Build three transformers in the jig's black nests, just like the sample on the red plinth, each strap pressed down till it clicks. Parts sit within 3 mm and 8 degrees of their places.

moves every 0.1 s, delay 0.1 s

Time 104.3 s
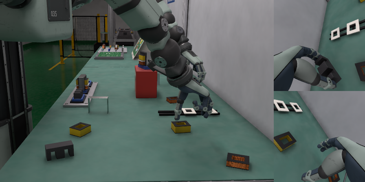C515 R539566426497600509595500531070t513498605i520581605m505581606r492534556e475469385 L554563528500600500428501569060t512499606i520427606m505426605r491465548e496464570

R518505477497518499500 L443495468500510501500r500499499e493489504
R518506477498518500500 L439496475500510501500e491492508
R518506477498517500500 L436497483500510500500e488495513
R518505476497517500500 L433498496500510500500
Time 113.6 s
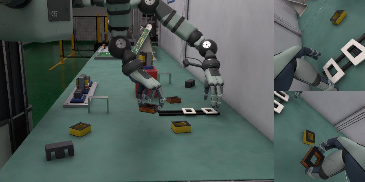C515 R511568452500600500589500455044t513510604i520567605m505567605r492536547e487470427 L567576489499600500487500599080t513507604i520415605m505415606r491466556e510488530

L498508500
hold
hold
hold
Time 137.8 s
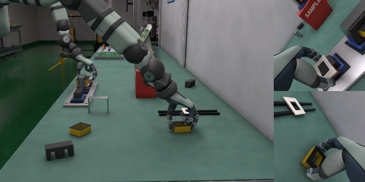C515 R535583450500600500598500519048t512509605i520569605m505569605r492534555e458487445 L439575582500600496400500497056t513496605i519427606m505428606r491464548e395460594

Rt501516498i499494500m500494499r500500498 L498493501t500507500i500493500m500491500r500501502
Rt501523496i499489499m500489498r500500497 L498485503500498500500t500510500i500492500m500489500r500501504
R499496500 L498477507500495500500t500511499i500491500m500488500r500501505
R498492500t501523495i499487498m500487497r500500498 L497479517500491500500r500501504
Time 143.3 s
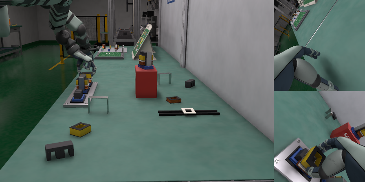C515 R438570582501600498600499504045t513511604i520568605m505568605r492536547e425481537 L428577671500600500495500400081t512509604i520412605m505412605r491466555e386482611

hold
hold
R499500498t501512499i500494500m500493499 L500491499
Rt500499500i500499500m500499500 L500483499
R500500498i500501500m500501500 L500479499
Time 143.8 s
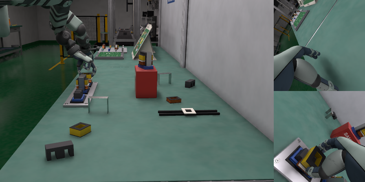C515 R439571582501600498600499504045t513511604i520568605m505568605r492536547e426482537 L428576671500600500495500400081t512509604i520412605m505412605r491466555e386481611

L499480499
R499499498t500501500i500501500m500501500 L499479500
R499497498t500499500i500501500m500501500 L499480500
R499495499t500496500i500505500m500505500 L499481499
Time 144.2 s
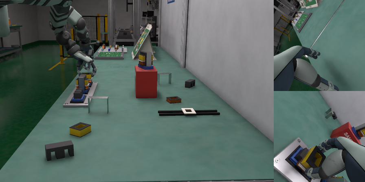C515 R439571582501600498600499504049t513509604i520570605m505570605r492536547e426482537 L428568672500600500495500400081t512509604i520412605m505412605r491466555e385474612

R500492499t500491500i500508500m500509500r500499504 L499482498
R499483499500498501500t500490500i500510500m500511500e500485500 L499488498
R499473499500495501500t500490500i500510500m500511500r500499505e502473497
R500461498500488500500m500506500r500499505e508462490
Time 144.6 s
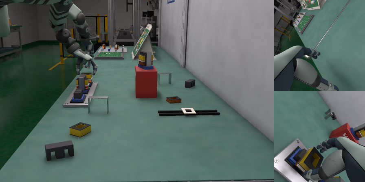C515 R438567582500600498600500505064t513501605i520578606m505578605r492535550e426478537 L428562672500600500495500400081t512509604i520412605m505412605r491466555e384468612

R500450498500481500500e511450482
R501442497501475500500e514442472 L499498498
R503439496501471500500r500500501e517445463
R508445495500474500500e520458459
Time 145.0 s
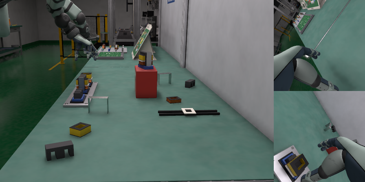C515 R439548582501600499595500530077t512495604i520584605m505584605r492534555e430458529 L428562672500600500495500400081t512509604i520412605m505412605r491466555e384468612

R512455495500479501500
R515470495500485501500
R514482495500490500500
R509491496500495500500
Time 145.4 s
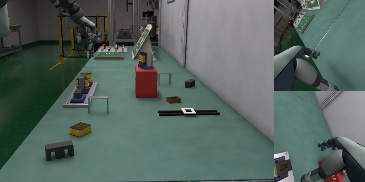C515 R443529581501600499581500558077t512495604i520584605m505584605r492534555e438444514 L428562672500600500495500400081t512509604i520412605m505412605r491466555e384468612

hold
hold
hold
hold
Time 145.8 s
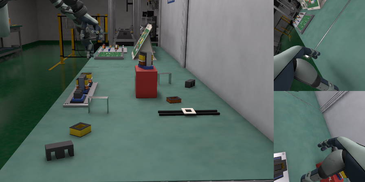C515 R446527580501600499578500562077t512495604i520584605m505584605r492534555e439443510 L428562672500600500495500400081t512509604i520412605m505412605r491466555e384468612

hold
B505497495
B512492486
B520486474
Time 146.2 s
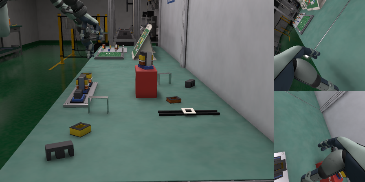C515 R447527579501600499579500561077t512495604i520584605m505584605r492534555e440443510 L430562671501600500494500400081t512509604i520412605m505412605r491466555e385468612

B527481464
B535475455
B540471449
B544467443
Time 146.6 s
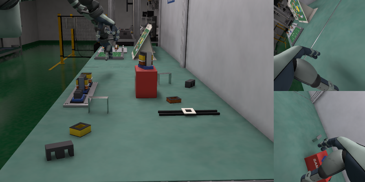C515 R470527567501600499586500552077t513495604i520584605m505584605r492534555e453443500 L463562660500600500483500401081t512509604i520412605m505412605r491466555e409469606

B547465439
B548464437
B548465437
B546465439
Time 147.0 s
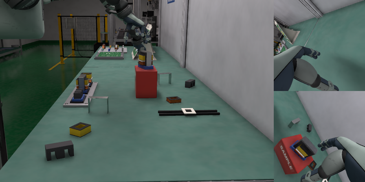C515 R503527541500600499593500536077t513495604i520584605m505584605r492534555e474443479 L513562634500600500466500406081t512509604i520412605m505412605r491466555e448468592

B544468443
B539471449
B534476456
B527481465
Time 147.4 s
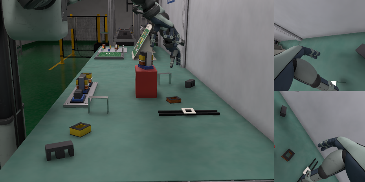C515 R528527513500600499598500520077t512495604i520584605m505584605r492534555e490443456 L553562603500600500451500413081t512509604i520412605m505412605r491466555e484468572

B519487475
B510492486
hold
hold
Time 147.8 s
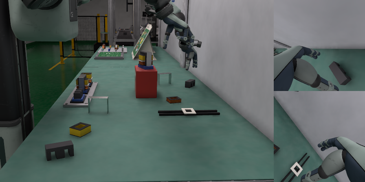C515 R537527501500600499599500514077t512495604i520584605m505584605r492534555e496442445 L567562589500600500446500416081t512509604i520412605m505412605r491466555e499468560

hold
hold
hold
hold
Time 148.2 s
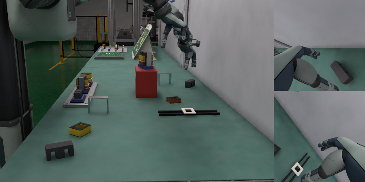C515 R536527502500600499599500514077t513495604i520584605m505584605r492534555e496443445 L566562591500600500446500416081t512509604i520412605m505412605r491466555e499468560

hold
hold
hold
hold
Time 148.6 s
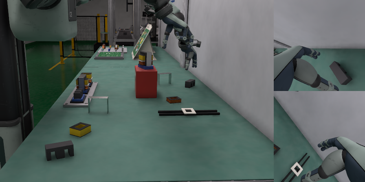C515 R536527502500600499599500514077t513495604i520584605m505584605r492534555e496443444 L566562590500600500446500416081t512509604i520412605m505412605r491466555e499468560

L499507499
L500516500
L501523500
L501525500
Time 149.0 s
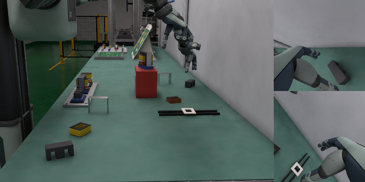C515 R536527502500600499599500514077t512495604i520584605m505584605r492534555e496443445 L567566591500600500446500416081t512509604i520412605m505412605r491466555e500471560

L499521500
L498513499
L498505499
hold
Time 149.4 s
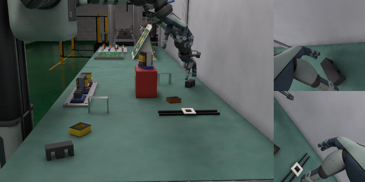C515 R536527502500600499599500514077t513495604i520584605m505584605r492534555e496443445 L567574591500600500446500416081t512509604i520412605m505412605r491466555e500479559

hold
L499506498t500495501i500502500m500502500
L499513498t500492501i500506501m500506501
L498514498t500489500i500509500m500509500
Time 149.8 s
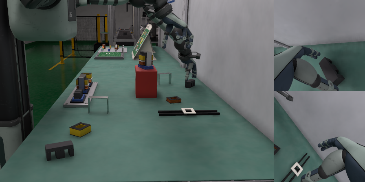C515 R536527502500600499599500514077t512495604i520584605m505584605r492534555e496443445 L567576591500600500446500416080t513506604i519414605m505413605r491466555e501481559

L498509500t500489500i500510500m500511500
Lt500490500i500510500m500511500
Lt500500501i501504500m500505500
L498499499t500494500i500502500m500501500
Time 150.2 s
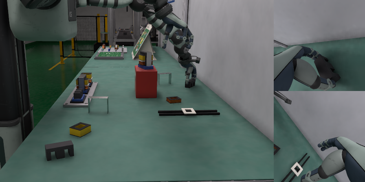C515 R536527502500600499599500514077t512495604i520584605m505584605r492534555e496443445 L567580591500600500446500416062t513499604i520424605m505424605r491466555e501485558

Lt500484500i500505501m500505500r500500498
Lt501474498i499510500m500509499
L499497499t501474497i499512500m500511499r500500497
L499493500
L499487500500501500500t502476497r500500498
